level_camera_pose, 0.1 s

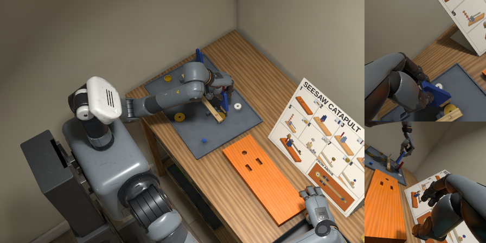R 258 1410 580, -6 87 49, -10 -50 86, 49, tips 17 14 124, 27 80 125, 6 80 124, -16 81 121. L 12 1395 1032, 0 100 0, -86 0 -51, 6, tips 17 -35 123, 24 -57 124, 6 -56 124, -13 -42 57. Camera 1562, -9 83 55, 99 11 0
R564852395494587549490450586049t500500500i500500500m500500500r500500500 L503849508500600500414500449006t500500500i500500500m500500500r500500500

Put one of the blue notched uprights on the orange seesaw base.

R564852395494587550490450586050 L508849498500600500414500449000t504470485i499517492m500514492r500501500
